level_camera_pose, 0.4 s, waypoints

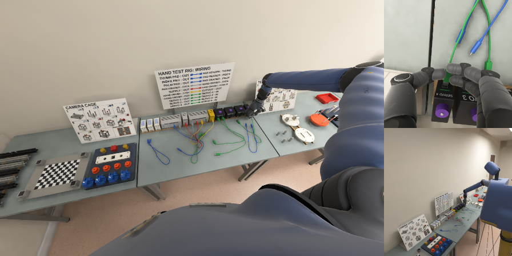R 514 830 772, -1 100 2, -95 0 -31, 3, tips 0 -15 159, 15 5 157, -15 14 161. Base. Head -12 52. Camera 875, 0 79 61, 100 1 0
R628708443499600502405500469003t500500500i500500500m500500500 B500500500 E500500

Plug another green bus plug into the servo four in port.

R628707443499600502405500469000t500507496m500490495
